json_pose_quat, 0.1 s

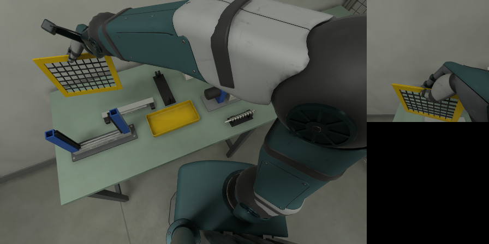R 368 518 431, -16 71 -68, 98 18 -5, 0, tips 15 37 124, 22 50 126, 5 53 125. Base. Camera 2 178 800, 44 3 -90, 8 -100 0
{"arm": {"position": [0.368, 0.518, 0.431], "rotation": [0.320, -0.594, -0.698, -0.238], "gripper": 0.000, "thumb": [0.015, 0.037, 0.124], "index": [0.022, 0.050, 0.126], "middle": [0.005, 0.053, 0.125]}, "base": [0.000, 0.000, 0.000]}

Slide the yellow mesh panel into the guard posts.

{"arm": {"position": [0.320, 0.545, 0.426], "rotation": [0.332, -0.565, -0.722, -0.221], "thumb": [0.020, 0.056, 0.117], "index": [0.021, 0.044, 0.122], "middle": [0.004, 0.049, 0.122]}}
